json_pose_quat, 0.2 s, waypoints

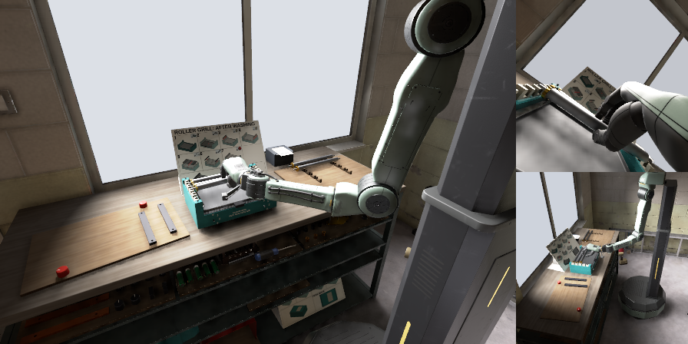R 581 324 129, 68 2 -73, 73 5 68, 16, tips 19 37 148, 30 71 150, 8 72 149, -14 51 68. Base. Camera -350 574 633, 83 -34 -44, -38 -92 -1
{"arm": {"position": [0.581, 0.324, 0.129], "rotation": [0.258, 0.640, 0.676, 0.257], "gripper": 0.016, "thumb": [0.019, 0.037, 0.148], "index": [0.030, 0.071, 0.150], "middle": [0.008, 0.072, 0.149], "ring": [-0.014, 0.051, 0.068]}, "base": [0.000, 0.000, 0.000]}

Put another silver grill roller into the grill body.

{"arm": {"position": [0.582, 0.324, 0.126], "gripper": 0.001, "thumb": [0.019, 0.054, 0.143], "index": [0.030, 0.063, 0.147], "middle": [0.007, 0.064, 0.146]}}
